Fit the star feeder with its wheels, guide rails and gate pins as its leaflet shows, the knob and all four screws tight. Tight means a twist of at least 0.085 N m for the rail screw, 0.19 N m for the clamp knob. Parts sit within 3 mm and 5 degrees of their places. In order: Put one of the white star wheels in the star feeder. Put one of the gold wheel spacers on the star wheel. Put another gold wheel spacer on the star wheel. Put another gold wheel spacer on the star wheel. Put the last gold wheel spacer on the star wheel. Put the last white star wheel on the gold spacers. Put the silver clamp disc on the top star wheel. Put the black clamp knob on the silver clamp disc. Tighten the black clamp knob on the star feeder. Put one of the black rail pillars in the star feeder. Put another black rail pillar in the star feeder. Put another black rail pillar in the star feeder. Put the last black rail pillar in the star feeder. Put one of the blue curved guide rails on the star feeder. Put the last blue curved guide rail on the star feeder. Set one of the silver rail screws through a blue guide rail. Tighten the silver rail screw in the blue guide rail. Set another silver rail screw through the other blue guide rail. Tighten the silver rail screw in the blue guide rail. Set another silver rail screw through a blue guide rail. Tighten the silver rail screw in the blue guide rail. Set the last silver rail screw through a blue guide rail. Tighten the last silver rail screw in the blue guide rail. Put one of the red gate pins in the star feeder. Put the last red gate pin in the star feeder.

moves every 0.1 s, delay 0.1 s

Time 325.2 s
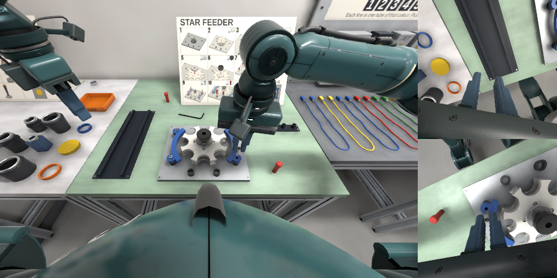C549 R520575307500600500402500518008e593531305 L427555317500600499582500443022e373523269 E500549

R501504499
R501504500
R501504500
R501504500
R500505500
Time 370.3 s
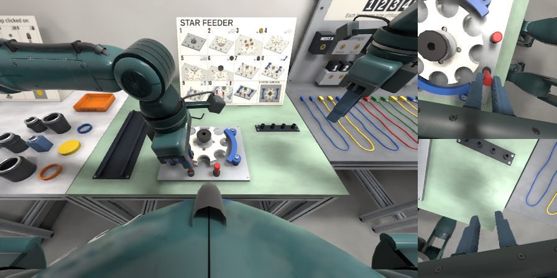C549 R573557315500600500583500555025e626528270 L488576299515599500500500400015e404525303 E500549

L500505500
L500505500
L500505500
L500505500
L500505500
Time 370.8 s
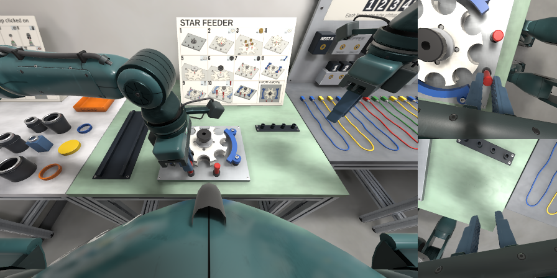C549 R573557315500600500583500555025e626528270 L488579299515599500500500400015e404526303 E500549

L500505500
L500505500
L500504500
hold
hold
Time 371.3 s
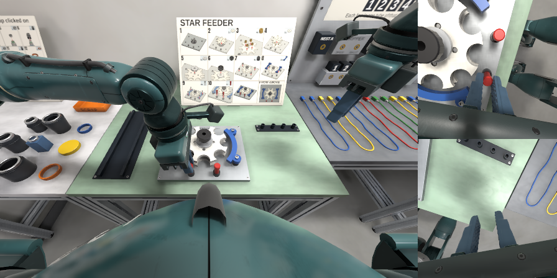C549 R573557315500600500583500555025e626528270 L488581299515599500500500400015e404528303 E500549

L500500500
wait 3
L500501500500500500511
L500500500
L500491500
L498479501500500500517
L490471506500498501500
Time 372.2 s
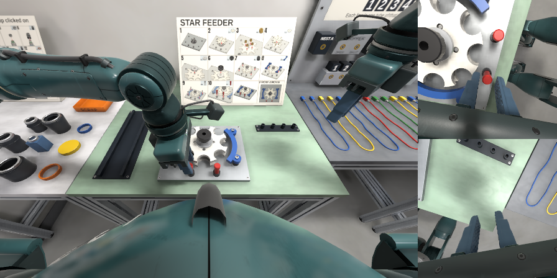C549 R573557315500600500583500555025e626528270 L488579299515599500500500400030e404527303 E500549

L481467512499494503500
L470466521499490504500
L461466527499487505500
L457465529499486506500
L459467529499486507500e487485484
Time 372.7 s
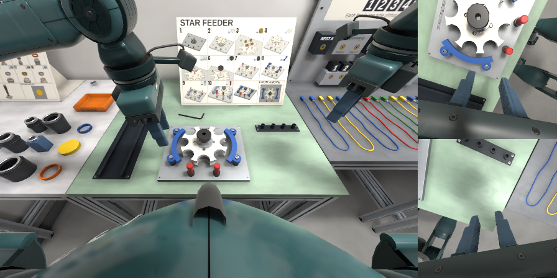C549 R573557315500600500583500555025e626528270 L472560309508600501517499401040e396520296 E500549

L463473526499487506500
L469482522500489505500
L481498514500493504500
L493511506
L498511501
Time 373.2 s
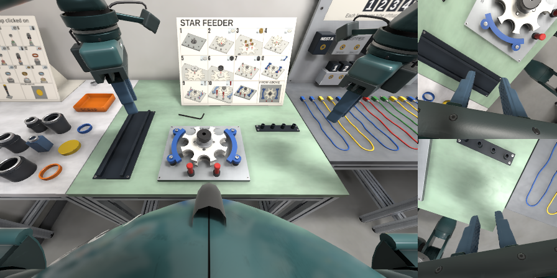C549 R573557315500600500583500555025e626528270 L457551320500600500536500407040e391516290 E500549

hold
hold
hold
hold
hold
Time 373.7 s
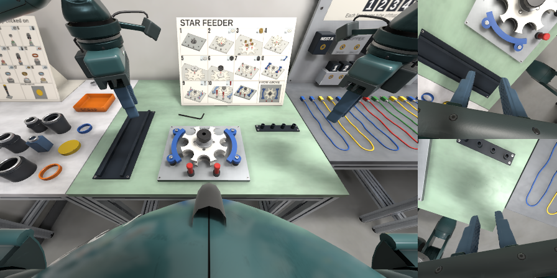C549 R573557315500600500583500555025e626528270 L456553320500600500536500407040e390517290 E500549

hold
hold
hold
hold
hold
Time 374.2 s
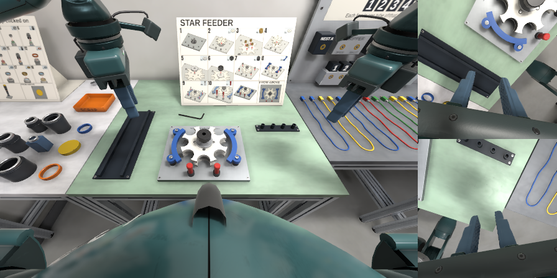C549 R573557315500600500583500555025e626528270 L456553320499600500536500407040e390517290 E500549

done
